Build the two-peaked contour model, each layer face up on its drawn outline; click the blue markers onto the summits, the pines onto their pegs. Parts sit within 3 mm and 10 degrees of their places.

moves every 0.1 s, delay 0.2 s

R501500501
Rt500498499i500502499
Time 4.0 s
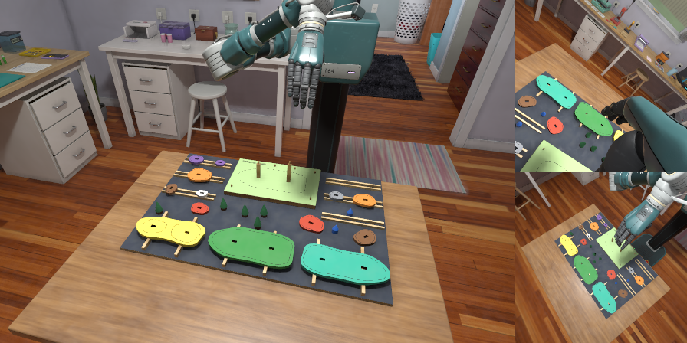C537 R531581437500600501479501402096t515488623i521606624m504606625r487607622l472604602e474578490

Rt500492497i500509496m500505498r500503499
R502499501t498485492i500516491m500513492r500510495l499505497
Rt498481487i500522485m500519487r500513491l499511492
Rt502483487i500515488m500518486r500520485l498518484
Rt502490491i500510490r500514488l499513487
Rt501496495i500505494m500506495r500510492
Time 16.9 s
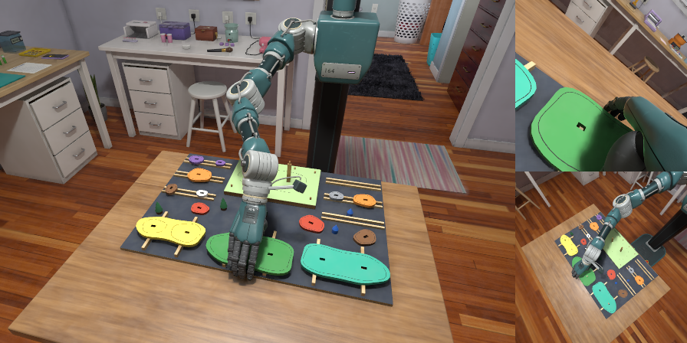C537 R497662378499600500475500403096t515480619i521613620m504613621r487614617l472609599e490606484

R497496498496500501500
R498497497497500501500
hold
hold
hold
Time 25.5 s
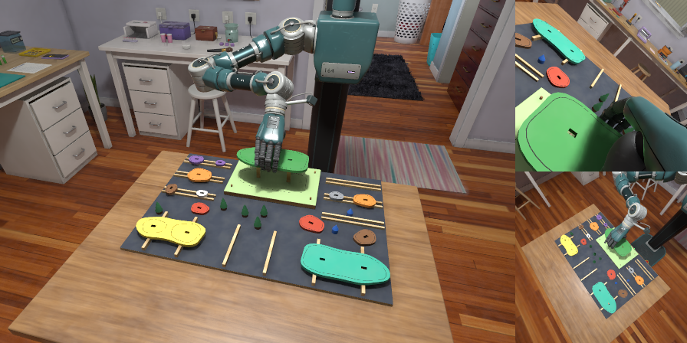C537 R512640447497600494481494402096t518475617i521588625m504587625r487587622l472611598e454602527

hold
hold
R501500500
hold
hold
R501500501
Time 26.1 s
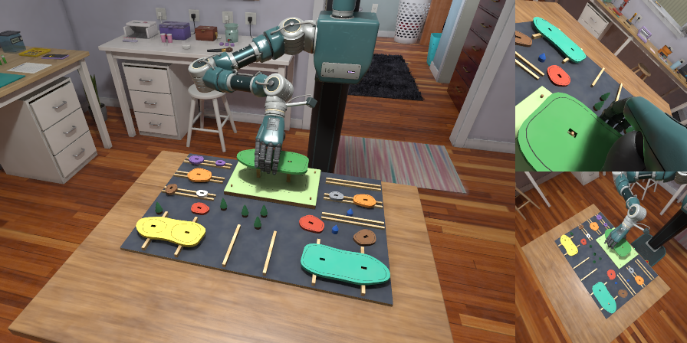C537 R512641447497600494481493402096t518475617i521588625m504587625r487587622l472611598e454603527

R501501501
R501502501
R501503501
R501503501
R501503501
R501502501
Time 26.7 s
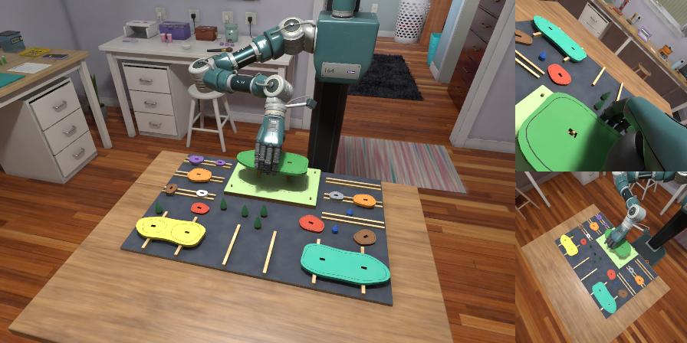C537 R511642447497600494481494402096t518475617i521588625m504587625r487587622l472611598e454603527

R501503501
R501503500
R501503500
R502503501
R502503501
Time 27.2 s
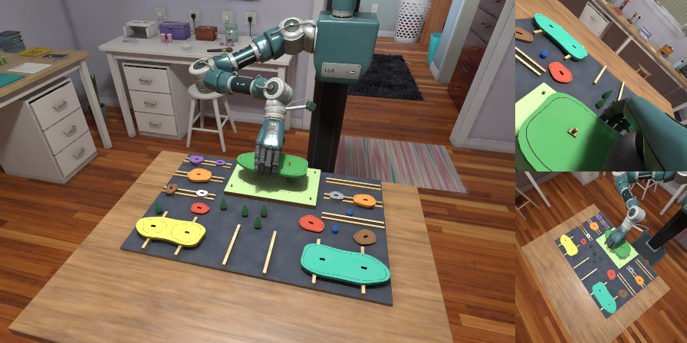C537 R511644447497600494481494402096t518475617i521588625m504587625r487587622l472611598e454604528

R501503501
R501503501
R501503501
R501503500
R501503500
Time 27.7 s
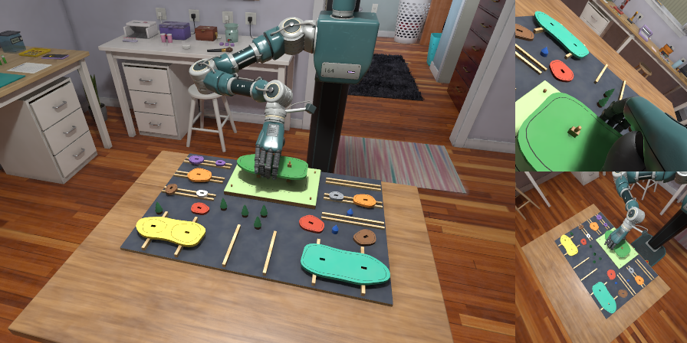C537 R511646447497600494481494402096t518475617i521588625m504587625r487587622l472611598e454605528

R501504501
R501505501
R501505501
R501505500
R501505500
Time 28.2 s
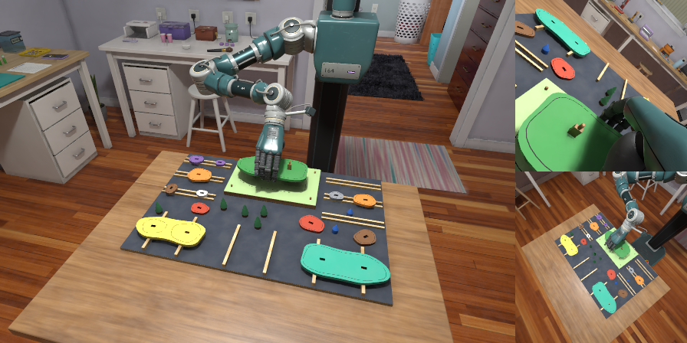C537 R511649447497600494481494402096t518475617i521588625m504587625r487587622l472611598e454606529

R501505501
R501505501
R501505501
R501504501
R502504501
